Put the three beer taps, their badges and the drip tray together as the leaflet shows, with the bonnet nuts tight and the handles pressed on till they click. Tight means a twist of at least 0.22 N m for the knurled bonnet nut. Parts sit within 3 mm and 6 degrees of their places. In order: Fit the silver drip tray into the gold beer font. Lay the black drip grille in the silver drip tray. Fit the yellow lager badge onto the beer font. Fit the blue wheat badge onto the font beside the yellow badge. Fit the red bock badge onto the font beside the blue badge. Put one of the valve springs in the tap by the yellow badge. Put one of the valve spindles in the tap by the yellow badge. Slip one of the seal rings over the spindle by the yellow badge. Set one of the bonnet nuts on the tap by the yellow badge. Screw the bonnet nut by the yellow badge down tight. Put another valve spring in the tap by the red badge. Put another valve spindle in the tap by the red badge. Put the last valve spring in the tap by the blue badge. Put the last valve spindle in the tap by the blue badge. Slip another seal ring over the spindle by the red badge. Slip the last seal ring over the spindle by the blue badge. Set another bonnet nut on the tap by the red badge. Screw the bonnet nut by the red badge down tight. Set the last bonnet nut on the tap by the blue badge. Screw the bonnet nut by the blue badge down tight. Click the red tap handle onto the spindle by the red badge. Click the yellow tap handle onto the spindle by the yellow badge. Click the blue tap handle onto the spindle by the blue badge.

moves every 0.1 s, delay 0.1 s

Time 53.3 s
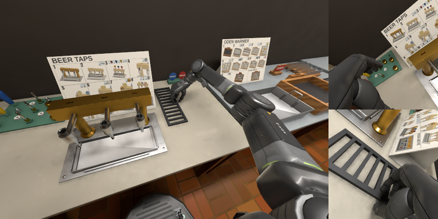C547 R529617374500600505405501469014t515526624i515567625m507543574r490541566l478539560e583567316 L400526283502600495526495404096t515512623i521394624m504394625r487393622l472396602e371533221 E483538

hold
hold
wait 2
Rt500502500i500499500
Rt500505500i500496500
Ri500495500
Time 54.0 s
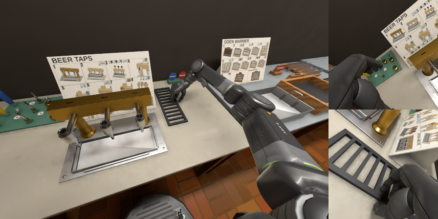C547 R529617374500600505405502469013t515527624i515567625m507543574r490541566l478539560e583567316 L400526283502600495526495404096t515512623i521394624m504394625r487393622l472396602e371533221 E483538

Rt500505500i500495500
Rt500504500i501495500
R501499500t500504500i501495500
Rt500504500i501494500
Rt500504500i501494500
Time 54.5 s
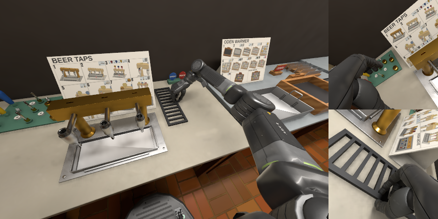C547 R529617374500600505405501469002t515534624i516560626m507543574r490541566l478539560e583567316 L400526283502600495526495404096t515512623i521394624m504394625r487393622l472396602e371533221 E483538

Rt500505500i500499500
Rt501512496i502486495m500500499r500500499l501500499
Rt503526488i505472486m500500497r500500497l500500497
R501499499t505538478i508460475l501500497
R501497499m500500497r500500497
R501495499t505538479m500500497r500500497l501501498
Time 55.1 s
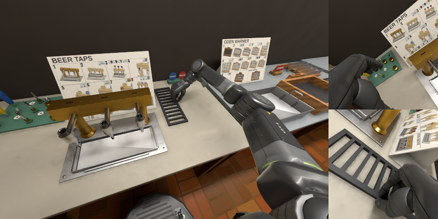C547 R529617374500600505405502469000t515537624i516557625m507544572r490540564l479540557e583567316 L400526283502600495526495404096t515512623i521394624m504394625r487393622l472396602e371533221 E483538

R500494499500500501500m500500497l500500498
R500494499m500500497r500500497l500500498
R501494499499500501500m500500497l500500498
R501494499m500500497r499500497l500501498
R500495499500499501500
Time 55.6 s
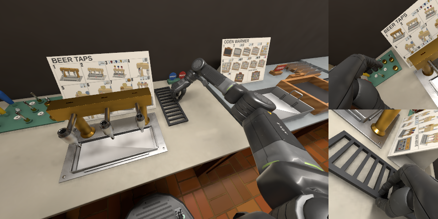C547 R529615374499600504405501469000t515538624i516557626m507544567r491540560l479540554e583566316 L400526283502600495526495404096t515512623i521394624m504394625r487393622l472396602e371533221 E483538

R500495499500499502500i508461475m500500497r500501498l500501498
R500495499
R500496499
R500497499i508460475m500501499r499501499l500501499
hold
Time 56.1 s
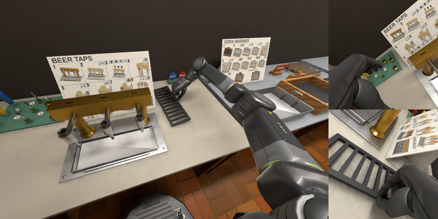C547 R529614374497600504405499468000t514538623i516558626m507544564r490541557l478541552e583566316 L400526283502600495526495404096t515512623i521394624m504394625r487393622l472396602e371533221 E483538

hold
Rt507536480r500502499
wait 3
R501497499500501501500
R502496498499501502500
R503495498499502503500
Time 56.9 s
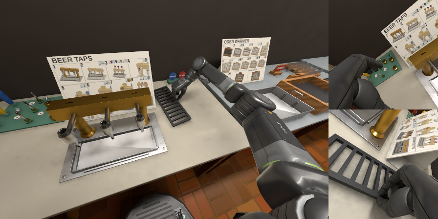C547 R529613374497600504405499468000t514539623i516558626m507545563r490543556l478542551e583566316 L400526283502600495526495404096t515512623i521394624m504394625r487393622l472396602e371533221 E483538

R503495497499502504500
R503494497499503504500
R502493497499503505500t510535480i509459474
R502492498499503505500
R502493497499502505500i508460475
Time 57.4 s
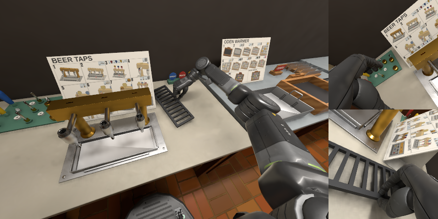C547 R530611373492600503404493472000t512539623i516558626m507545563r490543556l478542551e587566315 L400526283502600495526495404096t515512623i521394624m504394625r487393622l472396602e371533221 E483538

R502493497498503505500
R503493497498503505500
R503493497499503505500
R502494497499502504500
R502495498499501503500
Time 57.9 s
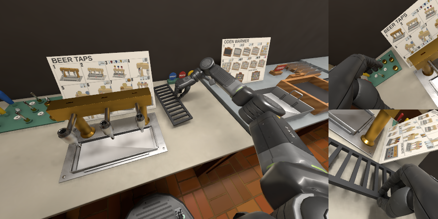C547 R530609372484599501404484477000t513540623i516559626m507545563r490543556l478542551e591568313 L400526283502600495526495404096t515512623i521394624m504394625r487393622l472396602e371533221 E483538

R501496499500501502500
R501497499500501502500
hold
Rt511534481i509459475
hold
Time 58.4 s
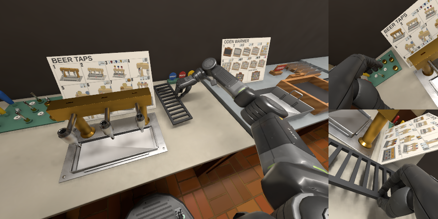C547 R530608372480598501404481479000t513540623i516559626m507545563r490543556l478542551e592568312 L400526283502600495526495404096t515512623i521394624m504394625r487393622l472396602e371533221 E483538

hold
hold
hold
Rt504534481i510459474
Rt499532482i510459474 B499500500
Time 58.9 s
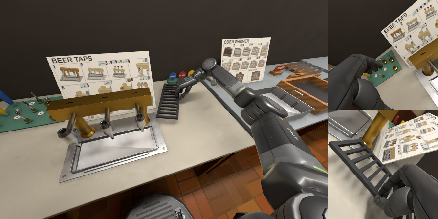C547 R530608372480598501404481479000t523540623i516558626m507545563r490543556l478542551e592568312 L400526283502600495526495404096t515512623i521394624m504394625r487393622l472396602e371533221 E483538

Rt493523486i505476484 B497500500
Rt492520488i504481487 B495500500
Rt486488507i497512507m499499511r500497510l501497509 B501500500
Ri498510506
Rr500498508
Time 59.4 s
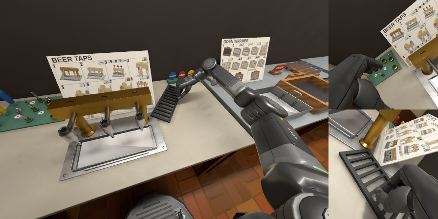C547 R530607372480598501404481479000t528553618i518543621m506544566r490542558l478541553e592568313 L400526283502600495526495404096t515512623i521394624m504394625r487393622l472396602e371533222 E483538

Rt488494503i500502501
Rt491508496i503486493m500500499r500500499l500500499
Rt493522487i506472483m501500497r500500497l500500497
Rt494528482i508467477l501500497
Rm500500497r500500497l501501497
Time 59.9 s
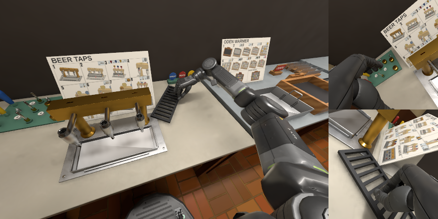C547 R530607372480598501404481479000t528552620i518544623m506544572r490540564l479539558e592568312 L400526283502600495526495404096t515512623i521394624m504394625r487393622l472396602e371533221 E483538

Ri506473480m500500497r500500497
Ri506474481m500500497l500500498
Rm500500497r500500497l500500498
Rt493524485m500500497l500500498
Rm500500497r500501497l500501498
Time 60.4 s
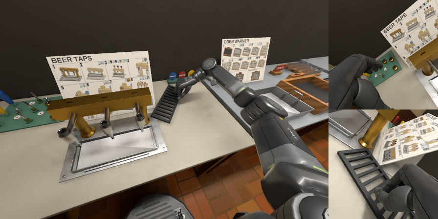C547 R530608372480598501404481479000t529553619i519540621m506544568r490540560l479540555e592568312 L400526283502600495526495404096t515512623i521394624m504394625r487393622l472396602e371533221 E483538

Rm500500497l500501498
Rr500501498
Rt494521487i505478485m500501498
Rt493513493i502490494m500501500l500500499
Rt490486506i497521507m500500503r500500502l500500501
Rt488454508i496547506m500498507
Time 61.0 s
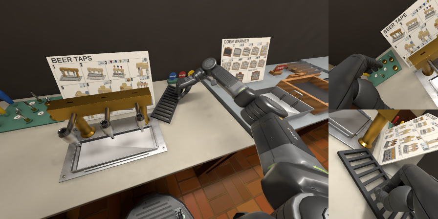C547 R530608372480598501404481479000t529553619i518541621m506545563r490541557l479541552e592568312 L400526283502600495526495404096t515512623i521394624m504394625r487393622l472396602e371533221 E483538

Rt488440505i496553503m500499509r500499505l501499505
Rt492451499i500543496m500500507l500499504
Rt497473495
Ri501512497r500500502l500500502
Rm500500501r500500502
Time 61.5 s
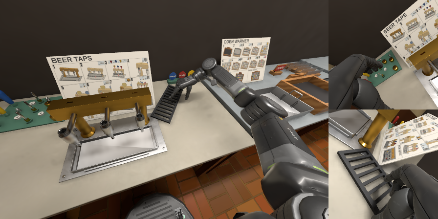C547 R530608372480598501404481479064t516493624i515599626m506544574r490540562l478540556e592568312 L400526283502600495526495404096t515512623i521394624m504394625r487393622l472396602e371533221 E483538

Rr500500502l500500502
Ri500502499r500500502
Rr500500502l500499502
hold
hold
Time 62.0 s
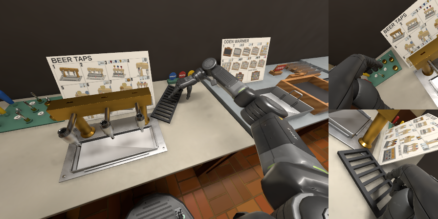C547 R530608372480598501404481479070t515488623i515603625m506544574r490540565l478539559e592568312 L400526283502600495526495404096t515512623i521394624m504394625r487393622l472396602e371533221 E483538

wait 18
R500499499500502499500t500506501i500499500
R500500499500505498500t500513502i500493501
R500501498500507497500t500515500i500490500
R499501498500509497500t499514494
R499502498500510496500t500513487i500497497
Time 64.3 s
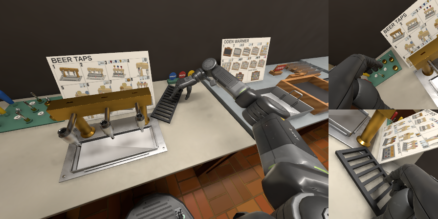C547 R530608372483598502403483484054t516500624i515593627m506544574r490540566l478539560e594568311 L400526283502600495526495404096t515512623i521394624m504394625r487393622l472396602e371533221 E483538

R498502498500512496500t500511484i499494490
R498502497500512495500t501509488i500489482
R498502497500512495500t501512494i501490485
R498502498500512495500t501510498i502491492
R498502498500512496500t500504499i501490498
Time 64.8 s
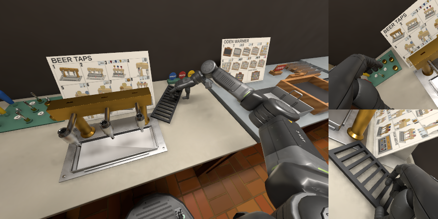C547 R529610371491600504400491504027t516519607i516578610m506544574r490540566l478539560e599568309 L400526283502600495526495404096t515512623i521394624m504394625r487393622l472396602e371533221 E483538

R498502498500512496500i500494500
R499503498500512495500t500499500i501495500
R498502498500511495500i500496500
R498501498500510496500t501502500
R499501498500508497500t501504500
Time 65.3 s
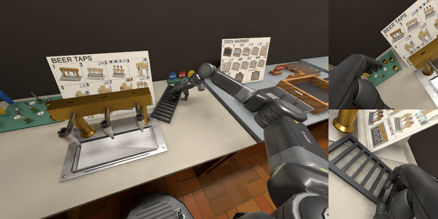C547 R529611370500600504403499524018t517523606i517568608m506544574r490540566l478539560e601566307 L400526283502600495526495404096t515512623i521394624m504394625r487393622l472396602e371533221 E483538

R500500499500505498500t500502500i500497499
R500500499500503499500t500506498i501494497m500500497r500500498l501501498
Rt500499500i500500499m499500500r500500501l501500500
Rt500500501i499503501m500500501r500500501
Rt500499501i499504502l500500501
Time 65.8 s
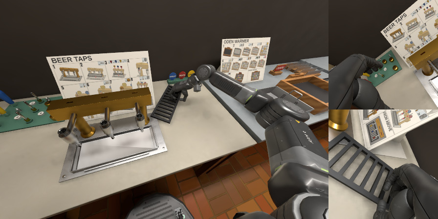C547 R528612370503600504405502532010t517528605i518563606m506543573r490540565l479539559e602566307 L400526283502600495526495404096t515512623i521394624m504394625r487393622l472396602e371533221 E483538

hold
R501498499
Re501496500
hold
hold
hold
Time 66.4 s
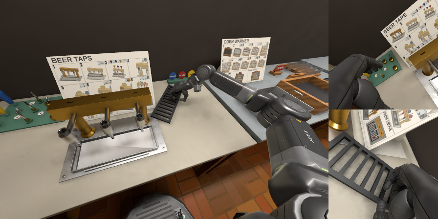C547 R528612370503600504405502532013t517527606i517567608m506543575r490540566l479539560e602565307 L400526283502600495526495404096t515512623i521394624m504394625r487393622l472396602e371533221 E483538

R500500499
R500502500
R500503500
R501504500
R501504499
R501505499
